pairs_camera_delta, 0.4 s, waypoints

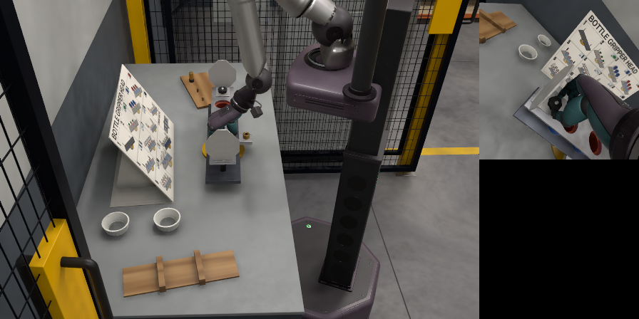R -54 -42 1446, 0 77 64, -98 12 -15, 13, tips 13 27 124, 15 65 125, 7 45 62, -10 43 56, -22 42 51. Base. Camera 1033, 0 -77 -63

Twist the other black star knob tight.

position x=+0 y=+1 z=-2 rotation rx=+0.1 ry=+1.3 rz=+1.4 grip=-12 thumb thumb_x=+11 thumb_y=+34 thumb_z=-15 index index_x=+6 index_y=-32 index_z=-14 middle middle_x=+0 middle_y=-1 middle_z=+1 ring ring_x=+0 ring_y=+0 ring_z=+0 little little_x=+0 little_y=+0 little_z=+0 | base forward=+0 left=+0 turn_left=+0.0
